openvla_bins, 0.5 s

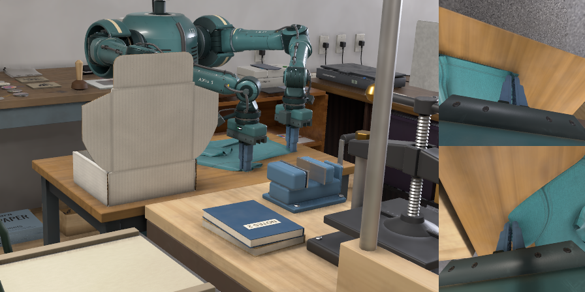R 69 53 1848, -3 96 28, -61 -23 75, 5. L 213 3 2043, -3 96 27, 61 23 -75, 4. Base. Camera 561, 4 -96 -27

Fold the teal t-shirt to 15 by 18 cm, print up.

127 128 129 128 128 127 9 127 128 129 128 128 128 3 128 128 128
